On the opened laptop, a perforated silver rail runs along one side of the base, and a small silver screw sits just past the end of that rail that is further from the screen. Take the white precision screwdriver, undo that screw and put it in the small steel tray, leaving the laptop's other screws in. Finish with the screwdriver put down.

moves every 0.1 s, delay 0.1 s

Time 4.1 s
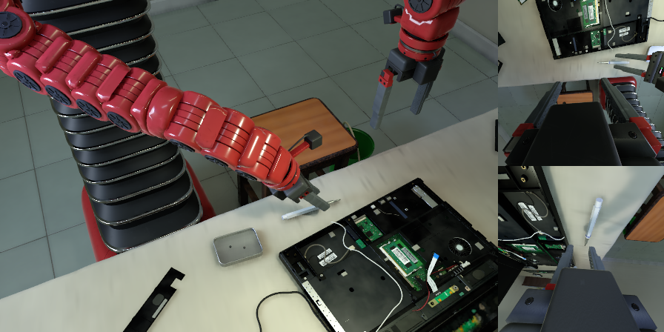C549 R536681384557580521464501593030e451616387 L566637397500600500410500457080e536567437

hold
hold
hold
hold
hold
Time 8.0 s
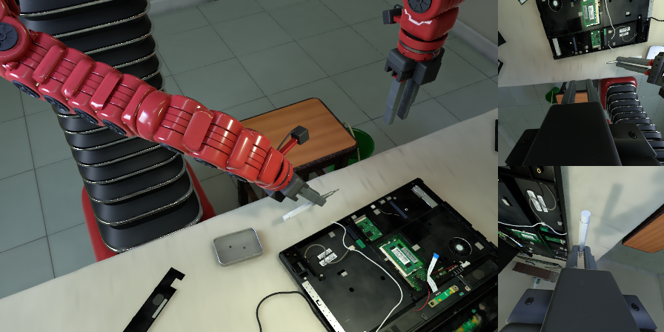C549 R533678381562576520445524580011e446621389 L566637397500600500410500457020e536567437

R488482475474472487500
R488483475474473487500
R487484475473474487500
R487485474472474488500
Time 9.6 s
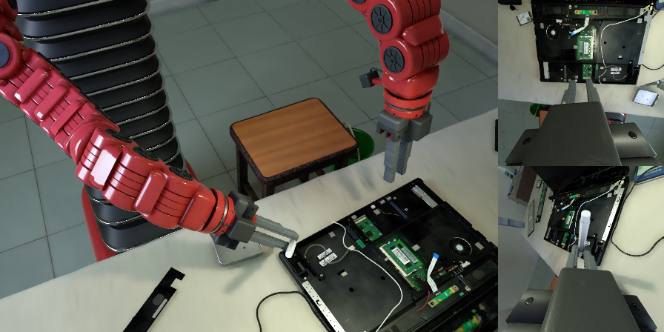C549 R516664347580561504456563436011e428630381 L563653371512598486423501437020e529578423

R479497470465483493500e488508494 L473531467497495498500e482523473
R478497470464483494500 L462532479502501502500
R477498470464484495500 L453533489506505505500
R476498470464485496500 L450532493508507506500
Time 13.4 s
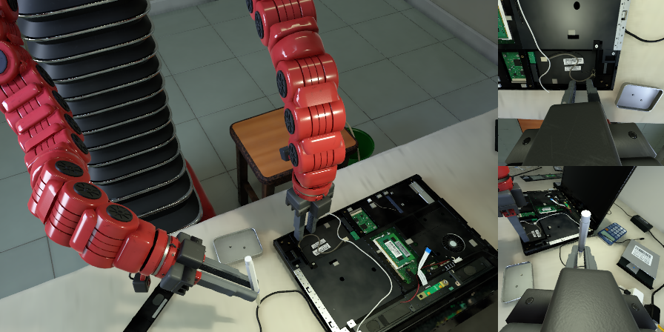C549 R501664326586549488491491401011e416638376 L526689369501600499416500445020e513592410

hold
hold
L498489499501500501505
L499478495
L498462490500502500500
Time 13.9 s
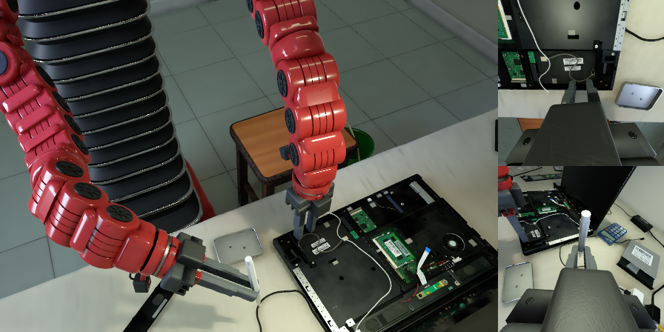C549 R501664326586549488491491401011e416638376 L526687368500600500416500446025e513591410

L495451486500505499500
L487449475499512497500
L477451465499519496500
L469456457499524495500
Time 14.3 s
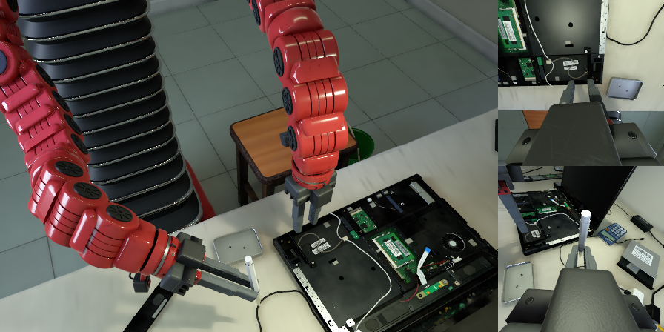C549 R501664326586549488491491401011e416638376 L524672362503600499411502454025e510585408

Re500499498 L464459453499527495500e470495470
L460464452498528494500e467497469
Re500498498 L457469453498529493500e463496467
L455474453498529493500
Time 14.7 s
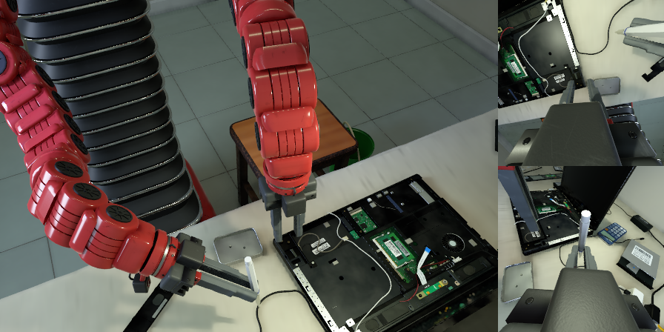C549 R501664326586549488491491401011e416638376 L512661348508600495402507481025e500582400

Re500499498 L455478454498527492500e458496465
Re500499498 L463483455498521494500e463501464
Re500499498 L476489459499513496500e470502463
L488494467
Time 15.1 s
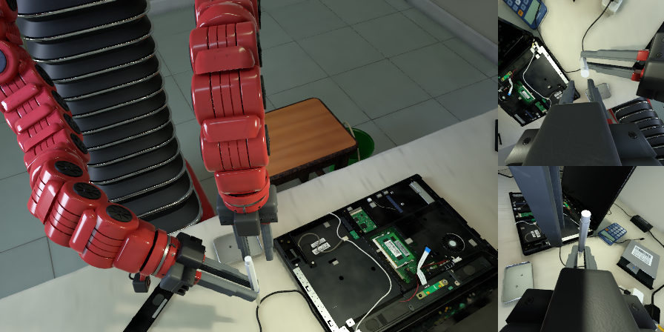C549 R501664326586549488491491401011e416638376 L501655333513599491401513505025e489581389

L494497477
L497497487
hold
R500498501
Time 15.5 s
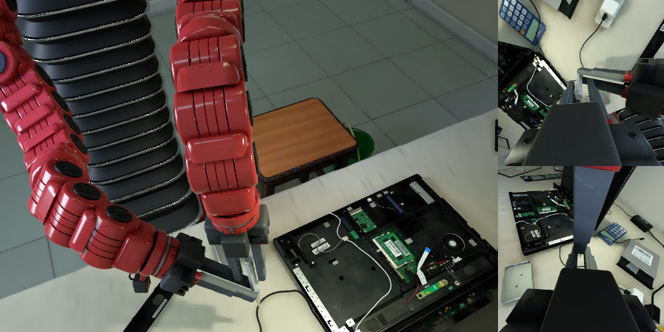C549 R501664326586549488491491401011e416638376 L499655327513599492401514507025e485580383

hold
L500499501
hold
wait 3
L501499503
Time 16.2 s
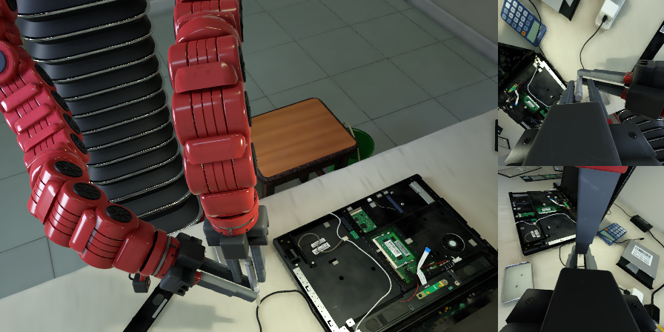C549 R501664326586549488491491401011e416638376 L499655327513599491401514507025e485580383

hold
hold
hold
hold
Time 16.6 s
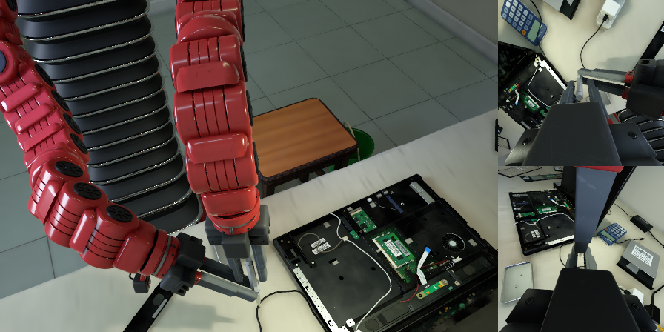C549 R501664326586549488491491401011e416638376 L500655328513599491401514507025e485580383

L499498500499500500500
L500497499498501499500
hold
L500498500
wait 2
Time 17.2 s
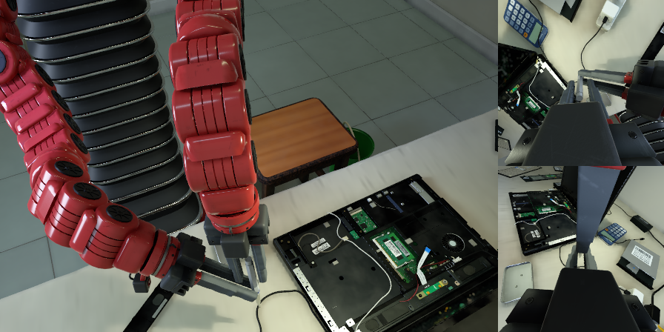C549 R501664326586549488491491401011e416638376 L500655327514598489401515508025e485580384

hold
hold
L500499502500500500475
hold
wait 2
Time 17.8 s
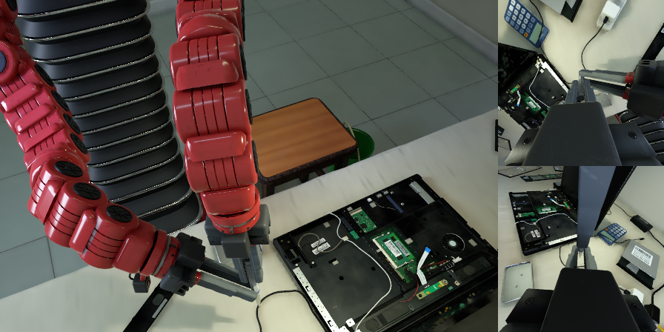C549 R501664326586549488491491401011e416638376 L500655327514598489401515508010e486580384

L499498501
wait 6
L498499501
hold
hold
hold
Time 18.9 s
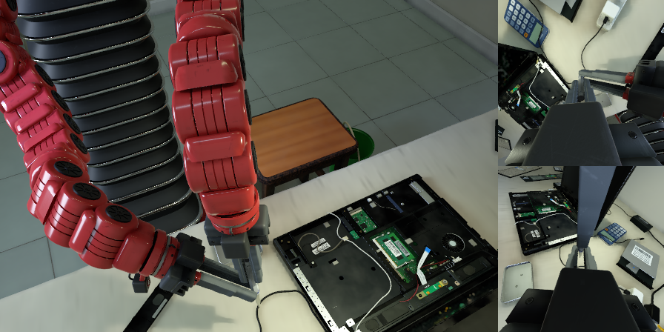C549 R501664326586549488491491401011e416638376 L500655327514598490401515508010e485580383

R500499501500500500515
R500499501500500500513
hold
hold
hold
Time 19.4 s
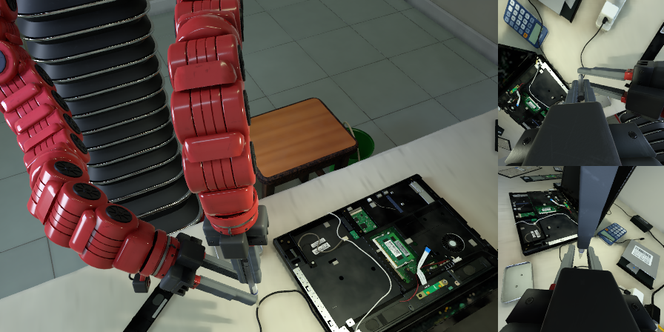C549 R501664326586549488491491401024e416638376 L499655327514598489401515508010e485580383

hold
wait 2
R489497502
R481496503502502499500 L501498503
R482494501509506495500 L507498509501500502500
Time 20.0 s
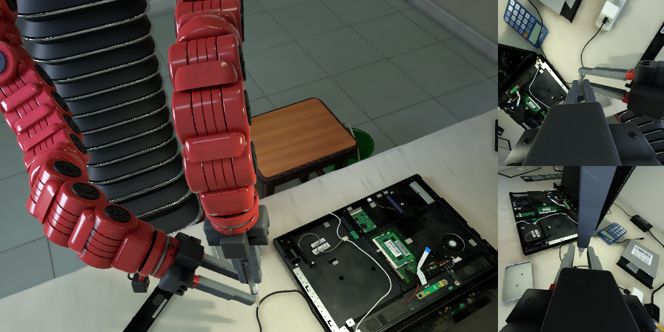C549 R499663326586549488491491401024e414639377 L500655327514598490401515508010e485580383

R491495498517511490500 L514498518502502503500
R502494494523515486500 L523500526504513504500
R509494491526517484500 L528502532505527505500
R512494491528518483500 L529503533506542505500
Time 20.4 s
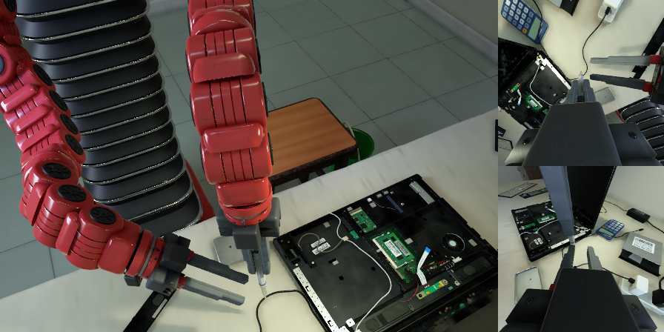C549 R497662325590541485478513403024e412641379 L505655333510599491402512518010e492581388

R513495491528518483500 L526503532506553504500
R513493490528519482500 L523504529505560503500
R514495491528519483500 L521504526505563502500
R521498498528519483500 L519505523505564501500
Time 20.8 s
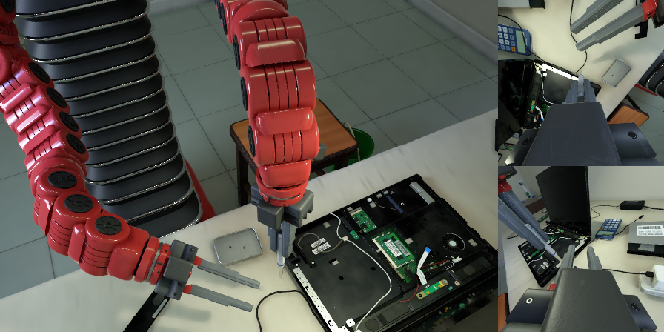C549 R502661322593530478466545418024e413642380 L513656341502600494429506570010e502581394

R528500505528519483500 L517505521504564500500
R537505515528519483500 L516505520504564499500
R542507521528519483500 L515505519503564499500
R542507523526518484500 L512505515503564499500
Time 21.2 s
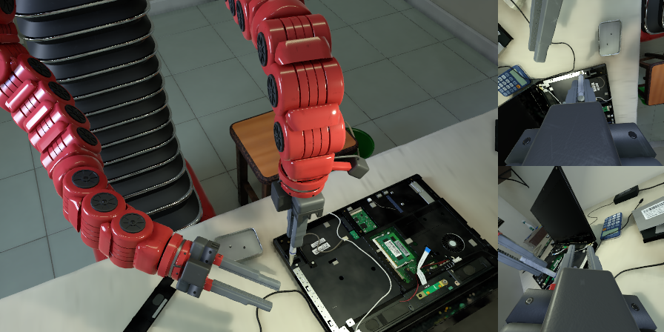C549 R512662323592521468463573442024e420644387 L519658347500600498488502599010e507581397

R539507523524516486500 L509505511502563499500
R530507518520513489500 L505504506501557499500
R523507515516510492500 L502504503500550499500
R513505510510507495500 L500503502500539500500
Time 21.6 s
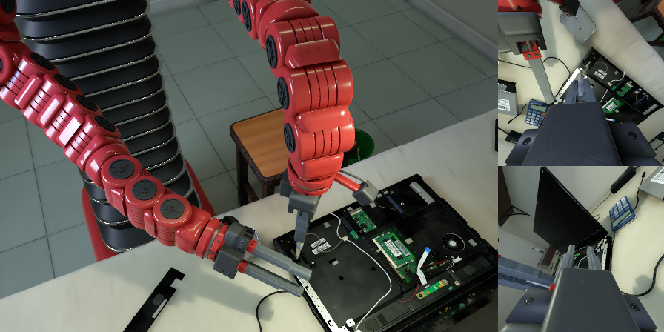C549 R523664329590516459468588466024e426644392 L521660350500600500549500587010e508582397

L499502501500529500500
L499500501500518500500
hold
hold
